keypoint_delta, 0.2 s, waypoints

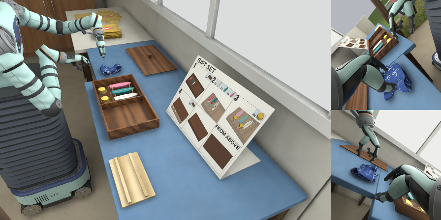R -435 590 1124, 30 88 37, 91 -38 18, 26, tips 12 13 105, 13 66 105, 5 37 62. L -366 585 1259, 1 100 -1, -47 2 88, 27, tips 13 -12 105, 13 -66 105, 6 -37 62. Base. Camera 677, 1 62 79, 100 -2 0

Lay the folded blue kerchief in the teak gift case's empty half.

R500500500504498501496502499t500500500i500500500m500500500 L497522517507503489506495478t500504500i500496500m500500500 B500500500
